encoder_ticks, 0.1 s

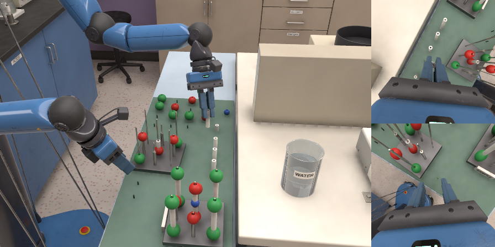R joints 7 -9 113 23 -85 130, 454 -172 92, 35 35 -87, 71 -71 0, 41. L joints -9 29 70 23 -84 122, 643 40 126, 18 -43 -88, -92 -38 -1, 10. Torso joints 843. Base. Camera 752 -860 714, -16 81 -57, 98 18 -2
2125,1948,3334,2311,1078,3530,41,1949,2380,2846,2315,1090,3436,10,843,0,0,2048

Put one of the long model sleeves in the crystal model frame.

2124,1949,3334,2311,1078,3530,41,1924,2331,3000,2310,1000,3499,7,843,0,0,2048
